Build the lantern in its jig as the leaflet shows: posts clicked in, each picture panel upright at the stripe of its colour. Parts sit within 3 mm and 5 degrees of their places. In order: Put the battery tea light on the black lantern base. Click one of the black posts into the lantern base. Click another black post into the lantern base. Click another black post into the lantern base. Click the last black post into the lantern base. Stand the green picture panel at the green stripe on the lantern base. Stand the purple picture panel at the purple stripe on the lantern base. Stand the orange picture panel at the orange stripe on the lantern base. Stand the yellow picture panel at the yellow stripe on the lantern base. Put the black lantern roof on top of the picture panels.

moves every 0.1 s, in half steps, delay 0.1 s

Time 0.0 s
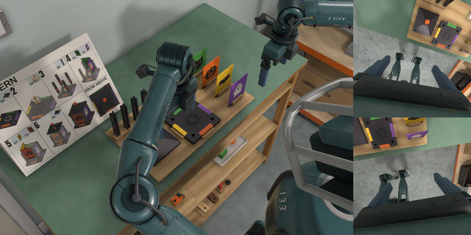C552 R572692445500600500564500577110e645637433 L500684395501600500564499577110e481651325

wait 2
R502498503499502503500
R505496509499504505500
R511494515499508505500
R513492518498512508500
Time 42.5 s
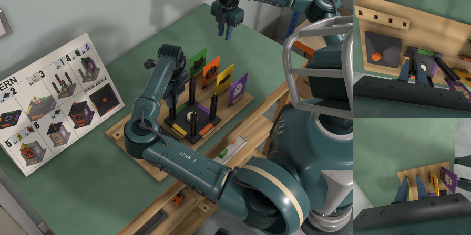C552 R543716516500600501572501431022e615672497 L497734451501600500570499571016e480677378

hold
hold
L498500501
hold
L500500500500500500500
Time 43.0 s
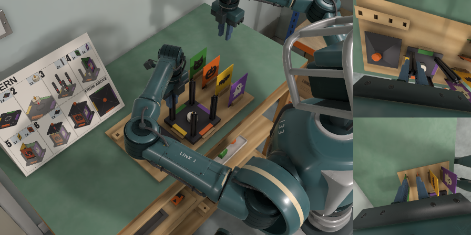C552 R543716516500600501572501431022e615672497 L497734451501600500571499571016e480677378

hold
hold
hold
L500502500500500500515
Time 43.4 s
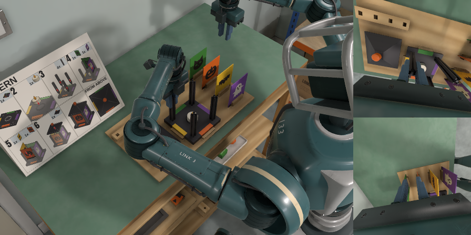C552 R543716516500600501572501431022e615672497 L497734451501600500571499571016e480677378

L500502500500500500508
hold
hold
L500496500500500500506
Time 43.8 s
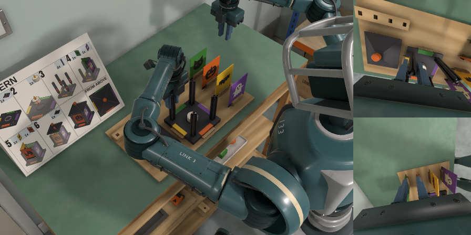C552 R543716516500600501572501431022e615672497 L497734451501600500571499571024e480677378

L500480500
L502460499
L496438489
L488424475500500500510
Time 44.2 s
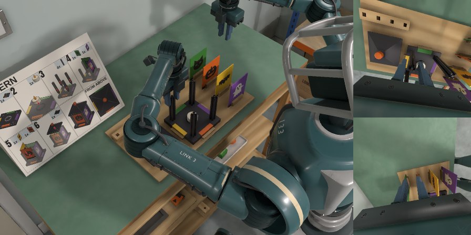C552 R543716516500600501572501431022e615672497 L497728451501600500571499571030e480675378

L471440450
R497500499 L459470424
R483504494 L451490410
R464512489 L450494409
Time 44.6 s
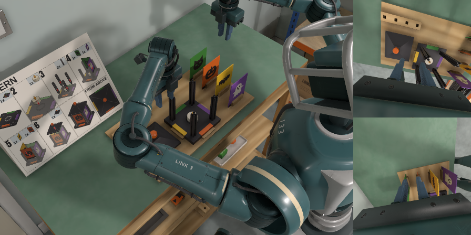C552 R543716516500600501572501431022e615672497 L490718438500600501571499571040e475670367

R443518484 L451496410
R428524479 L451496410
R423526475 L452496412
R427526477 L454496416e495502415
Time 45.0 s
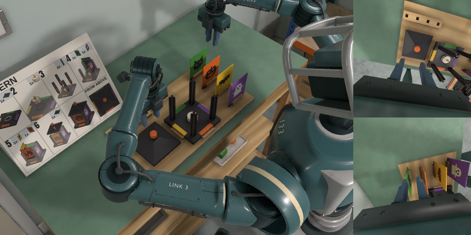C552 R530720512500600501572500431022e605673494 L479717419500600501571499571040e470672347

R448528486 L463496431e500500431
R473530493 L474498450e502502451
R490520499 L487498473
hold
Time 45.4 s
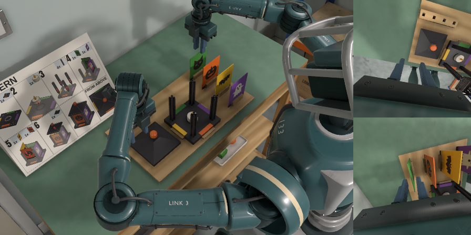C552 R520726509500600501572500431022e593676491 L472716406500600501571499571040e470672331

hold
hold
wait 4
R501522502
R501544502
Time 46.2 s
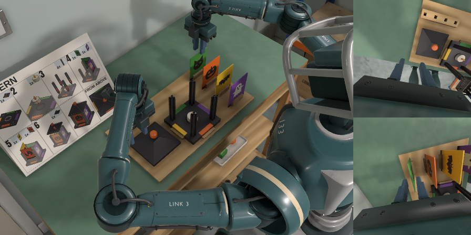C552 R520727509500600501572501431022e593676491 L472716405500600500571499571040e470672331

R501552502
R500542500500500500478
R500526500
R500510500
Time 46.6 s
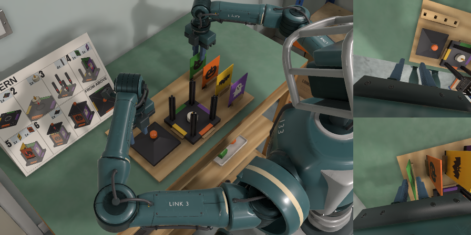C552 R520736509500600501572501431020e594680491 L472716405500600500571499571040e470672331

hold
hold
hold
hold
R500476500
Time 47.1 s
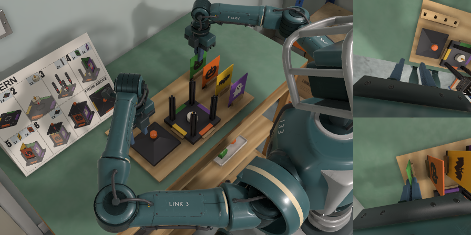C552 R520737509500600501572501431002e594681491 L472716405500600500571499571040e470672331

R500448500
R500420500
R500406500
R499398498
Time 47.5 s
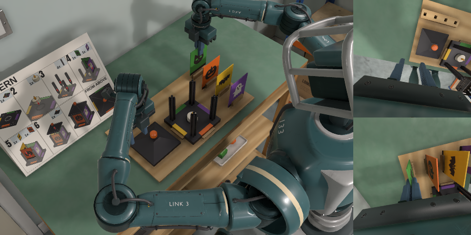C552 R520727509500600501572501431002e594677491 L472716405500600500571499571040e470672331

R499400494
R494406478
R485416458
R477442432
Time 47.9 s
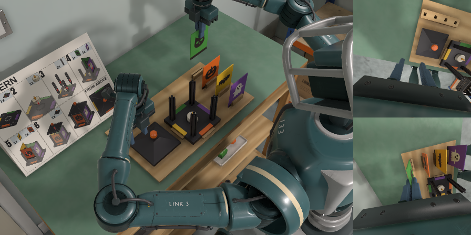C552 R520706507500600501572501431002e591667488 L472716405500600500571499571040e470672331

R472468415
R469488405
R468498403
R468502403
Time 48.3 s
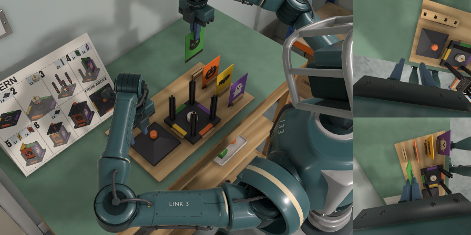C552 R514697490500600502572501431002e587662484 L472716405500600500571499571040e470672331

R468502403
R469502405
R472504410
R478514434
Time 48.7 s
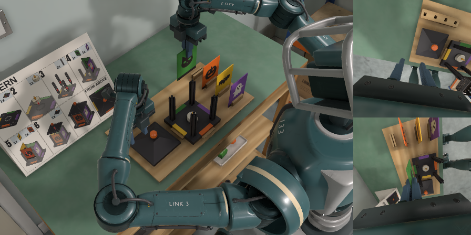C552 R508698469500600502572501431002e580661479 L472716405500600500571499571040e470672331

R488524463
R494518485
R498506497
hold
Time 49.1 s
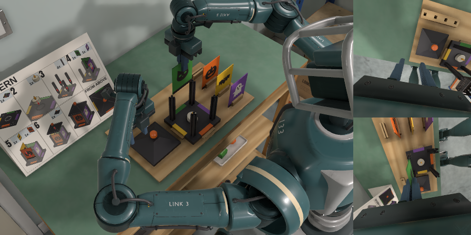C552 R505701460500600501572501431002e576662477 L472716405500600500571499571040e470672331

hold
R501502502
R503506501
R503508501e504496502
R501510502
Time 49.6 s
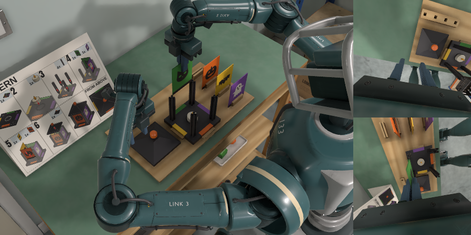C552 R505702459500600501572501431002e576663477 L472716405500600500571499571040e470672331

R501510502
R501512502
R500512500
R500510500
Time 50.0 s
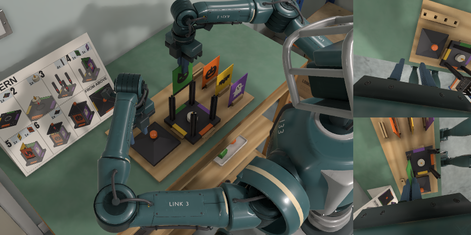C552 R505704460500600501572501431002e577663478 L472716405500600500571499571040e470672331

hold
hold
hold
R500528500
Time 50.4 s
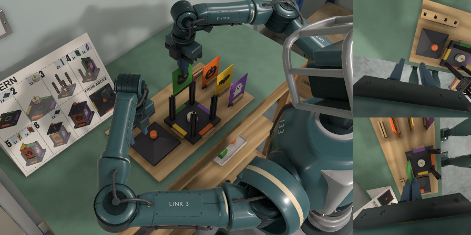C552 R505705460500600501572501431002e577664478 L472716405500600500571499571040e470672331

R499558498
R498580501
R498588501
R500584500
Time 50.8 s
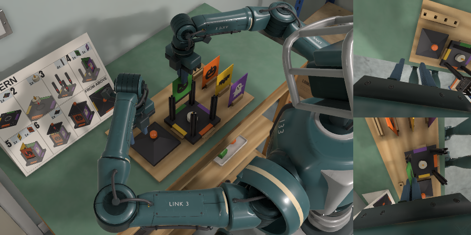C552 R505718460500600501572501431002e577669479 L472716405500600500571499571040e470672331

R500574500
R500554500
R500534500
R500514500
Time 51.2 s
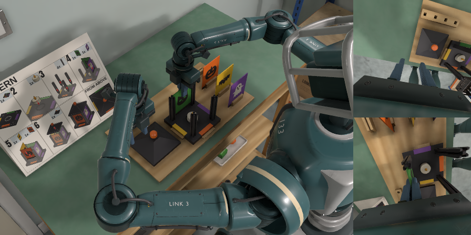C552 R505732460500600501572501431002e577677481 L472716405500600500571499571040e470672331

hold
hold
R500502500500500500515
R500502500500500500508
hold
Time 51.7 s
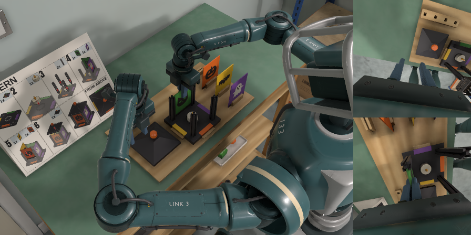C552 R505733460500600501572501431003e577677481 L472716405500600500571499571040e470672331

hold
R500486500500500500512
R500462500
R511442503
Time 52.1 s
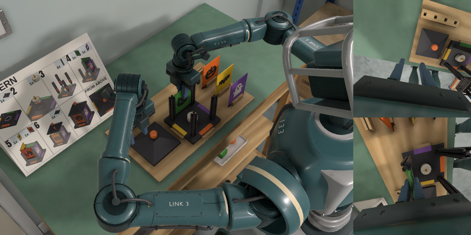C552 R505733460500600501572501431013e577677481 L472716405500600500571499571040e470672331

R533436509
R558450517 L500500500
R581480525
R595502529
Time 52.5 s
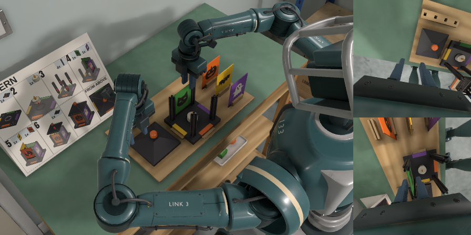C552 R511721462500600501572501431022e583671485 L472716405500600501571499571040e470672331

R599508528
R599508528
R599510528
R598510527e597502521
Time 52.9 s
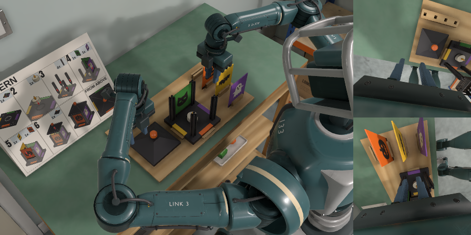C552 R532721468499600501572501431022e603672494 L472716405501600501571499571040e470672330

R596510526
R579514522
R550524515
R526524508
